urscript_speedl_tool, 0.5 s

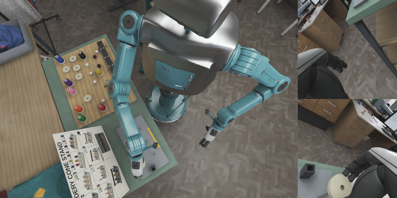R -69 798 -104, 0 100 -1, -10 -1 -100, 47, tips 15 12 125, 21 75 125, 4 73 126. L 330 942 52, 0 100 0, 41 0 91, 96, tips 15 12 123, 21 -106 124, 4 -106 125. Base. Camera 928, -3 95 31, 100 3 0

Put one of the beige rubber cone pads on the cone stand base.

speedl(in_tool([-0.005, 0.003, 0.091, 0.00, 0.00, 0.00]), a=5) # right
rq_move(170) # right
set_thumb([0.002, 0.000, -0.002]) # right
set_index([0.000, 0.000, 0.000]) # right
set_middle([0.000, 0.000, 0.000]) # right
speedl(in_tool([0.000, 0.000, 0.000, 0.00, 0.00, 0.00]), a=5) # left
rq_move(0) # left
set_thumb([0.000, 0.000, 0.000]) # left
set_index([0.000, 0.000, 0.000]) # left
set_middle([0.000, 0.000, 0.000]) # left
set_base([0.000, 0.000, 0.000])
